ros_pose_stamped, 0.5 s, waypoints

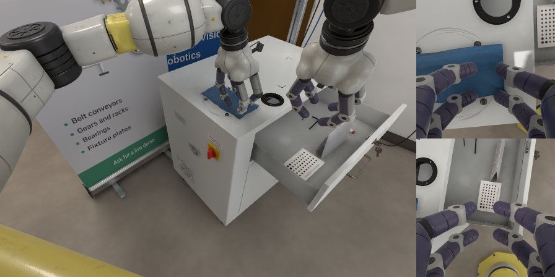R 733 -144 1001, 34 -16 -93, -42 -91 0, 28, tips 29 -27 235, 29 26 234, -29 27 235, -29 -27 235. L 851 106 895, 16 -13 -98, -65 -76 0, 32, tips 29 29 235, 29 -29 235, -29 -29 235, -29 29 234. Camera 149 23 1397, 67 20 -71, 29 -96 0
right_pose: {position: {x: 0.7334, y: -0.1440, z: 1.0010}, orientation: {x: 0.960, y: -0.209, z: 0.184, w: 0.041}}
right_gripper: {position: 0.0282}
right_thumb: {thumb_x: 0.0295, thumb_y: -0.0273, thumb_z: 0.2347}
right_index: {index_x: 0.0295, index_y: 0.0265, index_z: 0.2343}
right_middle: {middle_x: -0.0295, middle_y: 0.0266, middle_z: 0.2347}
right_ring: {ring_x: -0.0295, ring_y: -0.0268, ring_z: 0.2345}
left_pose: {position: {x: 0.8511, y: 0.1060, z: 0.8947}, orientation: {x: 0.933, y: -0.343, z: 0.099, w: 0.035}}
left_gripper: {position: 0.0320}
left_thumb: {thumb_x: 0.0294, thumb_y: 0.0288, thumb_z: 0.2347}
left_index: {index_x: 0.0295, index_y: -0.0288, index_z: 0.2346}
left_middle: {middle_x: -0.0295, middle_y: -0.0291, middle_z: 0.2345}
left_ring: {ring_x: -0.0295, ring_y: 0.0287, ring_z: 0.2344}

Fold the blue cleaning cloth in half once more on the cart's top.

right_pose: {position: {x: 0.7332, y: -0.1441, z: 1.0012}, orientation: {x: 0.959, y: -0.209, z: 0.185, w: 0.041}}
right_gripper: {position: 0.0283}
right_thumb: {thumb_x: 0.0295, thumb_y: -0.0274, thumb_z: 0.2349}
right_index: {index_x: 0.0295, index_y: 0.0264, index_z: 0.2343}
right_middle: {middle_x: -0.0295, middle_y: 0.0267, middle_z: 0.2351}
right_ring: {ring_x: -0.0295, ring_y: -0.0262, ring_z: 0.2348}
left_pose: {position: {x: 0.9081, y: 0.1625, z: 0.9132}, orientation: {x: 0.954, y: -0.299, z: -0.001, w: 0.001}}
left_thumb: {thumb_x: 0.0294, thumb_y: 0.0289, thumb_z: 0.2347}
left_index: {index_x: 0.0295, index_y: -0.0292, index_z: 0.2347}
left_middle: {middle_x: -0.0295, middle_y: -0.0293, middle_z: 0.2345}
left_ring: {ring_x: -0.0295, ring_y: 0.0290, ring_z: 0.2345}
